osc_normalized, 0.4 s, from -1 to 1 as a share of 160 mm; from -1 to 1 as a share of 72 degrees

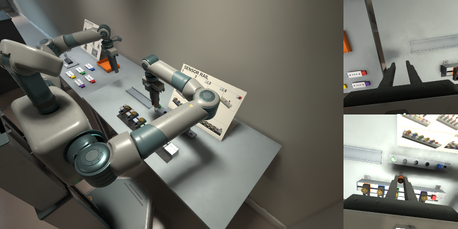R 507 24 134, 0 0 -100, 0 -100 0, 20. L 526 482 158, 0 0 -100, 0 -100 0, 38. Base. Camera 51 -587 814, 49 51 -71, 71 -70 -1

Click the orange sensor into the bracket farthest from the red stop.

[-0.464, 0.532, 0.063, 0.000, 0.000, 0.000, 1.00, 0.000, 0.000, 0.000, 0.000, 0.000, 0.000, 0.41, 0.000, 0.000, 0.000]
